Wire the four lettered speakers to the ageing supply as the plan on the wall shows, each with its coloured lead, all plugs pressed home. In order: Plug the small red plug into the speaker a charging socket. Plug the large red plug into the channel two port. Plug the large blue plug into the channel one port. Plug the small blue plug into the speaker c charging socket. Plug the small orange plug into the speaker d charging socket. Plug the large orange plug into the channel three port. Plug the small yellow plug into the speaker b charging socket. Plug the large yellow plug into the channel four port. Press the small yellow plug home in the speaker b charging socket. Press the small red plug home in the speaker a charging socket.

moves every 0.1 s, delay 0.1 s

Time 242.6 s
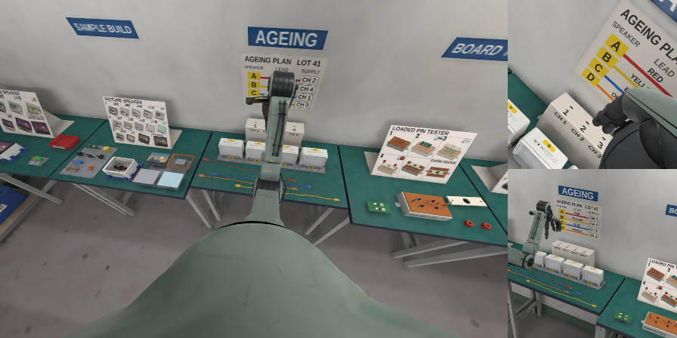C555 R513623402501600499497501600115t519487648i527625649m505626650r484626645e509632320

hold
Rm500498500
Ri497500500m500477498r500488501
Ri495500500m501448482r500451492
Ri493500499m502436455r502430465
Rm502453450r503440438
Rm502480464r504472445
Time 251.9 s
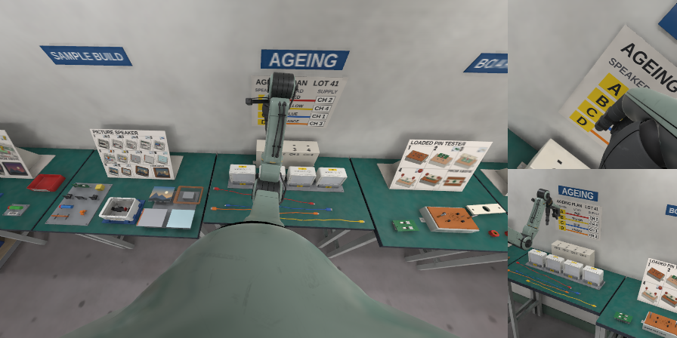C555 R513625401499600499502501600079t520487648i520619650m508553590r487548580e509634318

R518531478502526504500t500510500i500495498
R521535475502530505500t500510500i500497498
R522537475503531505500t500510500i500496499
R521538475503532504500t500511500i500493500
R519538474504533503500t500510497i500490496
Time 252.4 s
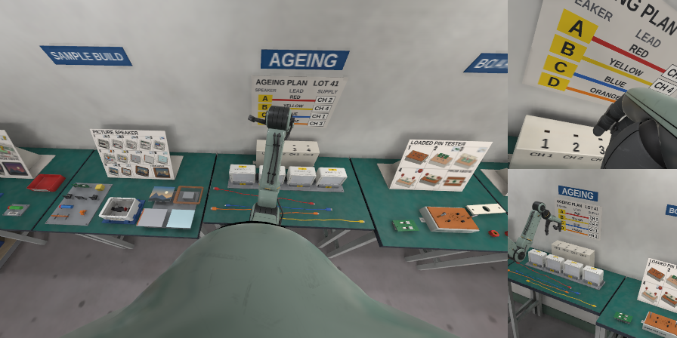C555 R523642390491599507551499586059t520503649i520609650m508553590r487548580e507649300

R520538474505533503500t500510491i500489490
R521539474505532503500t501511484i501490485
R522539474505532502500t502509483i502491485
R522539474506532501500i502492490
R523539473507532501500t501506495i502491496
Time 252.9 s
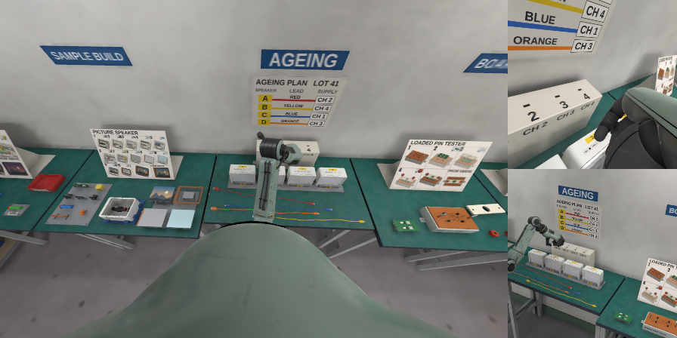C555 R535663376493597522592498539032t521521634i521591635m508553590r487548580e502660279

R524540473507532500500t500508499i501490499
R526540474508532499500t500510500i500495500
R527542474509532499500i500495500
R528542474509532498500t500502500
R527540475508532498500
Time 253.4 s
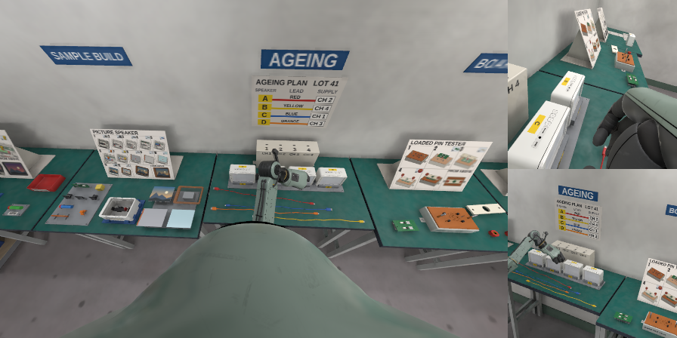C555 R549685362510592537598498479015t522532629i523580630m508553590r487548580e500664264

R525536478506532498500t500501500i500499500
R523531482504532498500
R520526488502532499500t501502499i501497499m500500499r500500499
R516523492500532500500t500501500i500499500m500499500
R512519497498531503500t500501499i500499499m500499500
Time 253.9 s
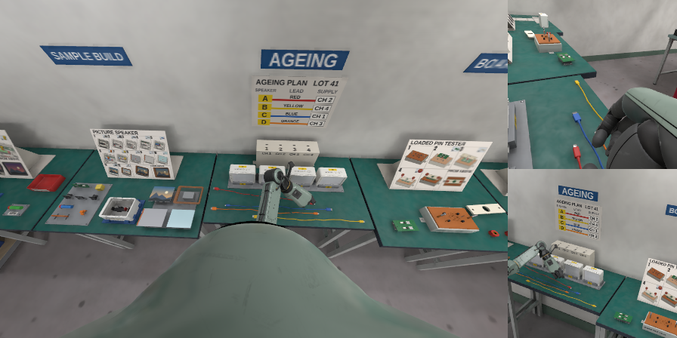C555 R564704351536588533567500426012t522534629i523577630m508553589r487548580e502663269

R510515500497529505500t500501500i500501500m500500501
R509512501497527505500i500501500
R508512500497526505500
R507511500498523505500
R507509501499520505500
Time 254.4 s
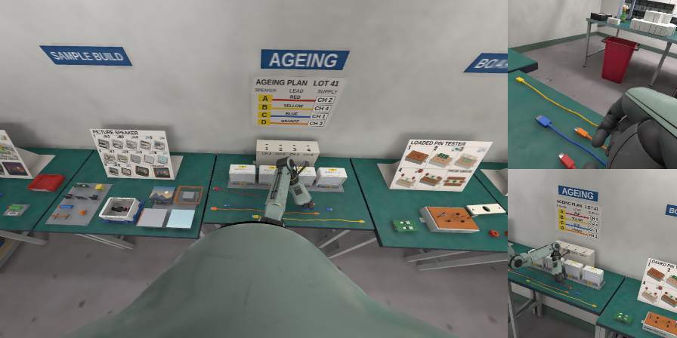C555 R571713349541591507518499402011t522535629i524577630m508552590r487548579e512653293

R505506501499515504500
hold
hold
hold
hold
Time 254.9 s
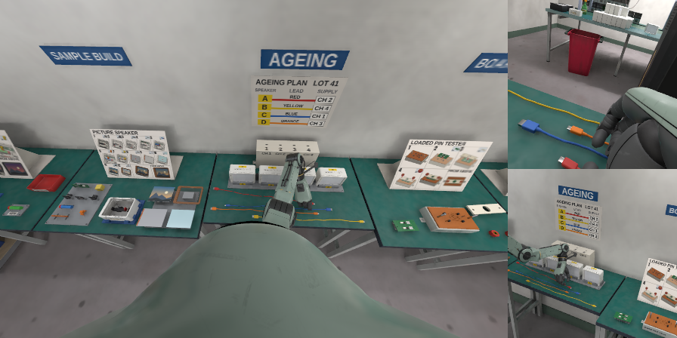C555 R573716349538593497497498400011t522535629i524577630m508552590r487548579e519645304

R506505500500499500500
R511510500500498500500
R512512500500497500500
R511513501
R507513500501499500500
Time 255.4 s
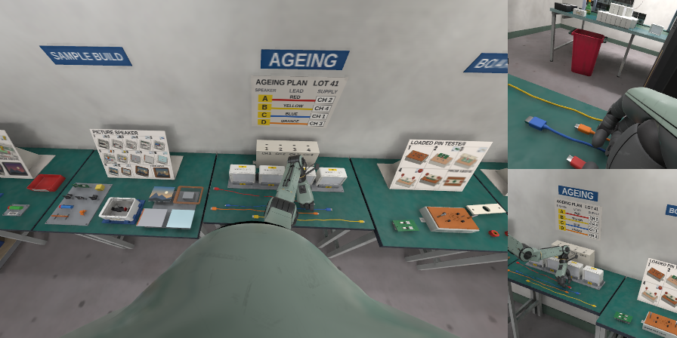C555 R576719349537593497499498400011t522535629i524577630m508552590r487548579e521643305

R503512499
R501508500
R501505501
hold
hold
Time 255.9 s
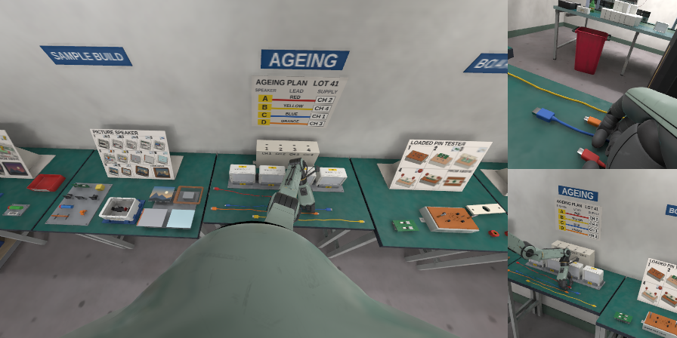C555 R579725350538593499500499400010t522536628i524577630m508552590r487548579e523640308

Rt500500501i500499500
Rt500503501i500496500
hold
Ri500496500
Rt499502501i500496500
Ri500496500
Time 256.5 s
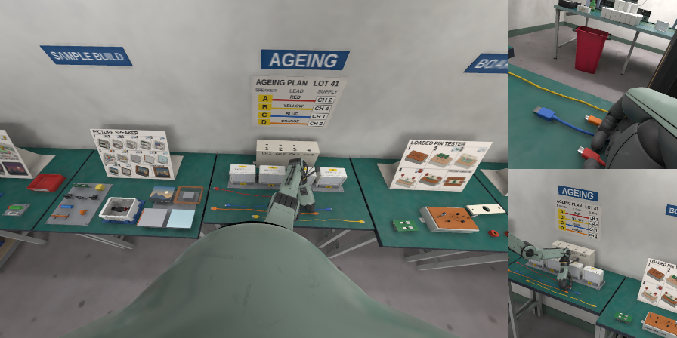C555 R579725350538593499501499400006t523538628i524574630m508552590r487548579e523640308

Rt499502501i500495500
Ri501495500
Rt500503501i501495500
Rt500500501i500499500
Rt500502500i500497499m500500499
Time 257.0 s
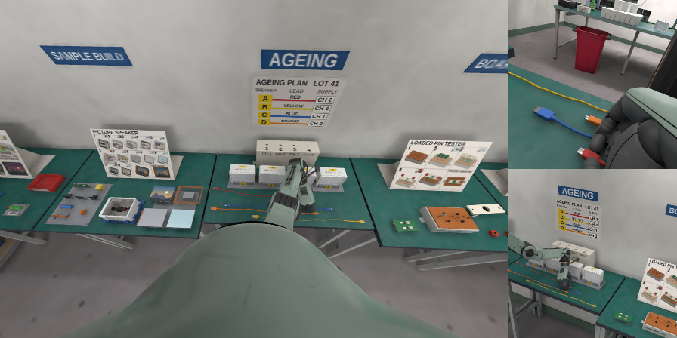C555 R579725350538593499500499400001t523540628i525569631m508552590r487548579e523640308

Rt500505498i501495497m500500496r500500497
R500503498499499500500t500507497i501492496r500500496
R500503498499494500500t500507498m500500496
R500502498499490500500t500507498m500500496r500500497
R499501497500488500500m500500496r500500497
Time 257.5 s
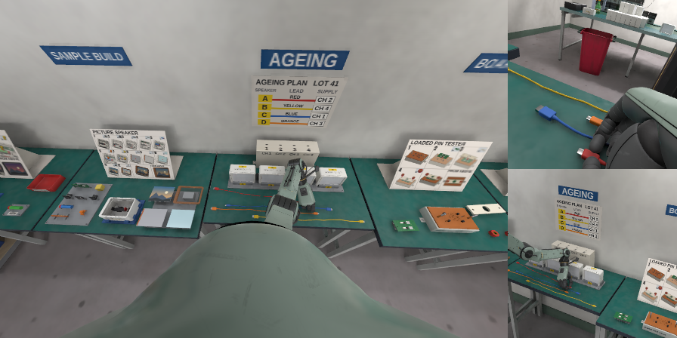C555 R579725350538593500504499400000t523541628i525567630m508552586r487548576e522642306

R499500498500488500500m500500496r500500497
R499500499499493500500m500500496r500501497
Rt500508497m500500496r500501497
R500501500500499500500t500505498i501494497m500500496r500501497
Rt501503499i501496498m500501497r500501497
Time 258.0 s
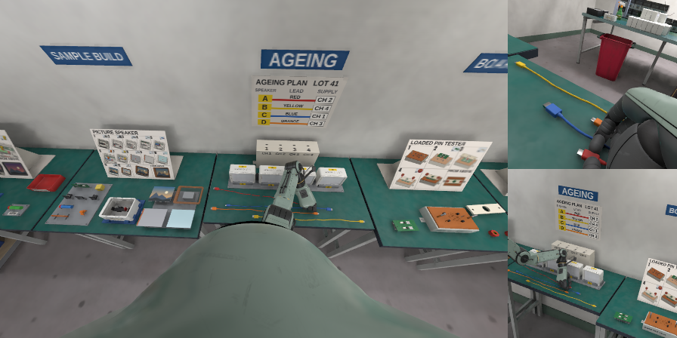C555 R578725349537593505519498402000t522541628i524568631m508552579r487549571e518648299

Rm500501499r500502498
Rt501504499
Rt500502499i500499498m500500503r500500503
Rt500499500i500504499m500500507r500498507
Rt500496501i499507500m500500507r500498509
Ri499507500m500500505r500498508
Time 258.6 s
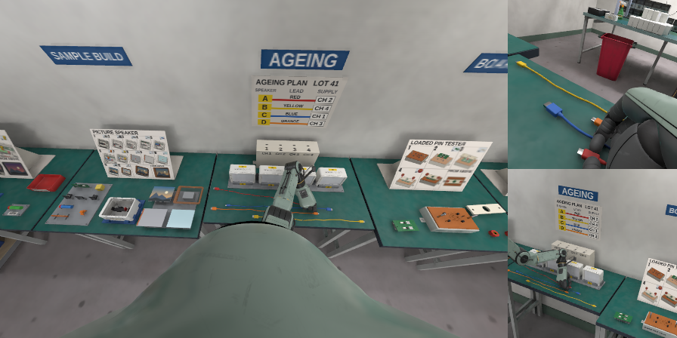C555 R578725349537593506520498402001t523541628i525569630m508553580r487550571e518648299

R500500500t499495501m500500506
Rt499496501m500499505
hold
Rt499497501
hold
R500501500500501500500
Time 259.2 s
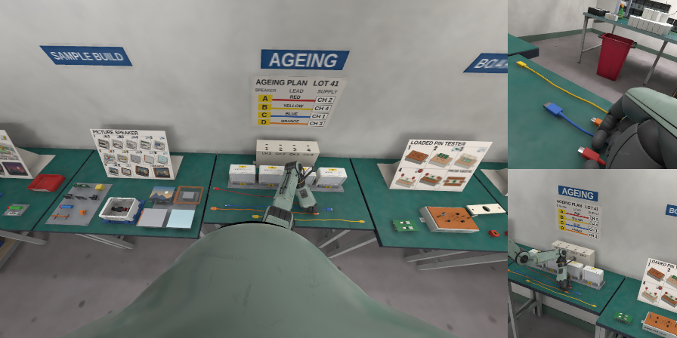C555 R578725349537593506520498402008t522537628i524576630m508552589r487548579e518648299

R500502501500506500500
R500502501500510500500
R500503501500512500500t500499502
R500503501499512500500i500499501
R501503500499507500500
